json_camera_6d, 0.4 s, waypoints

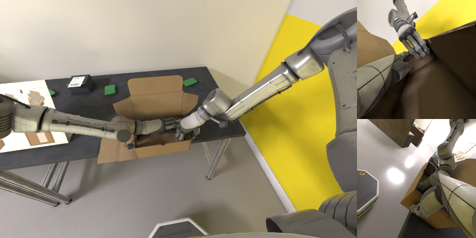R 40 96 659, -5 68 73, -97 15 -21, 12, tips 16 35 133, 25 64 134, 7 63 134, -11 62 131. L -60 89 719, 42 49 76, -86 49 16, 49, tips 31 -105 101, 28 -162 95, 4 -177 92, -19 -156 105. Base. Camera 1451, 0 -67 -74
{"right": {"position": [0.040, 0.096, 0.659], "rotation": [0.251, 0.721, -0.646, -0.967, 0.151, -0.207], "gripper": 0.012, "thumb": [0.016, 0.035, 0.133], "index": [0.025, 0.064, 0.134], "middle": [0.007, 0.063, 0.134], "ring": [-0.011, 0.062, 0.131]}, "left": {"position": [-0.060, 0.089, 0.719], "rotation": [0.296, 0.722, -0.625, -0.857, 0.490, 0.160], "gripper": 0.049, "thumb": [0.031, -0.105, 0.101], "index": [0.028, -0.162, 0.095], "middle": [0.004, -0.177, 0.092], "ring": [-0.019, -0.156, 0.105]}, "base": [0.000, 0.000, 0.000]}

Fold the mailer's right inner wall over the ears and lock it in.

{"right": {"position": [0.039, 0.096, 0.660], "rotation": [0.252, 0.719, -0.648, -0.966, 0.151, -0.209], "gripper": 0.000, "thumb": [0.014, 0.045, 0.131], "index": [0.024, 0.061, 0.134], "middle": [0.007, 0.062, 0.133], "ring": [-0.011, 0.061, 0.131]}, "left": {"position": [-0.064, 0.105, 0.736], "rotation": [0.288, 0.713, -0.639, -0.881, 0.458, 0.114], "gripper": 0.033, "thumb": [0.030, -0.105, 0.101], "index": [0.030, -0.151, 0.109], "middle": [0.006, -0.158, 0.118], "ring": [-0.019, -0.156, 0.105]}, "base": [0.000, 0.000, 0.000]}
